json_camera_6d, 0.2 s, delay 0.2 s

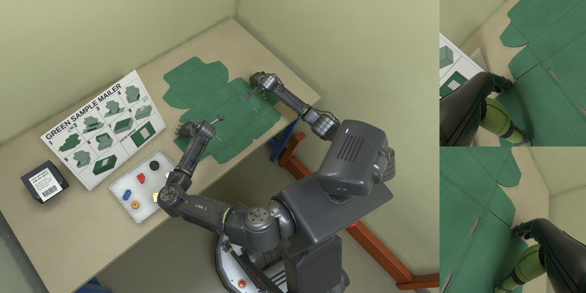R 189 -277 1567, 25 31 92, -50 -77 40, 96, tips 15 -12 123, 22 105 124, 4 106 125, -13 107 122, -28 104 102. L -119 -36 1415, -3 51 86, 68 64 -36, 96, tips 15 12 123, 21 -106 124, 4 -105 125, -13 -107 122, -28 -104 102. Base. Camera 1280, 8 -44 -89
{"right": {"position": [0.189, -0.277, 1.567], "rotation": [-0.832, 0.553, 0.037, -0.495, -0.771, 0.400], "gripper": 0.096, "thumb": [0.015, -0.012, 0.123], "index": [0.022, 0.105, 0.124], "middle": [0.004, 0.106, 0.125], "ring": [-0.013, 0.107, 0.122], "little": [-0.028, 0.104, 0.102]}, "left": {"position": [-0.119, -0.036, 1.415], "rotation": [0.737, -0.573, 0.360, 0.676, 0.644, -0.358], "gripper": 0.096, "thumb": [0.015, 0.012, 0.123], "index": [0.021, -0.106, 0.124], "middle": [0.004, -0.105, 0.125], "ring": [-0.013, -0.107, 0.122], "little": [-0.028, -0.104, 0.102]}, "base": [0.000, 0.000, 0.000]}

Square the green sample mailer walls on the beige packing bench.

{"right": {"position": [0.184, -0.278, 1.572], "rotation": [-0.830, 0.557, 0.036, -0.496, -0.765, 0.412], "gripper": 0.096, "thumb": [0.015, -0.012, 0.123], "index": [0.022, 0.105, 0.124], "middle": [0.004, 0.106, 0.125], "ring": [-0.013, 0.107, 0.122], "little": [-0.028, 0.104, 0.102]}, "left": {"position": [-0.124, -0.039, 1.421], "rotation": [0.737, -0.573, 0.359, 0.676, 0.637, -0.370], "gripper": 0.096, "thumb": [0.015, 0.012, 0.123], "index": [0.021, -0.106, 0.124], "middle": [0.004, -0.106, 0.125], "ring": [-0.013, -0.107, 0.122], "little": [-0.028, -0.104, 0.102]}, "base": [-0.005, -0.001, -0.001]}
